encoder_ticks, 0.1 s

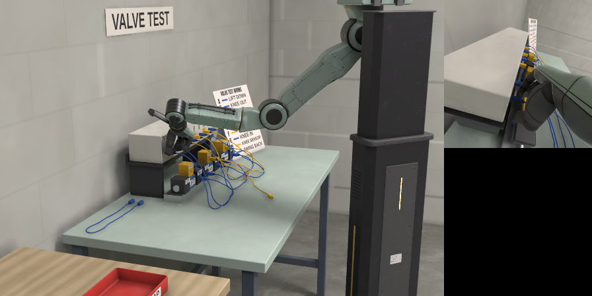R joints -69 42 57 -45 -100 118, 469 568 170, 30 21 -93, 65 -76 4, 4, tips 21 39 129, 25 71 132, 8 54 76, -14 52 67. Torso joints 733. Base. Camera -1643 1251 748, 89 -38 -24, -39 -92 -1
1258,2527,2702,1538,912,3391,4,21,39,129,25,71,132,8,54,76,-14,52,67,733,0,0,2048

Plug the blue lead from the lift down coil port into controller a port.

1252,2517,2745,1533,884,3372,11,21,34,129,24,78,130,8,53,82,-14,50,72,733,0,0,2048
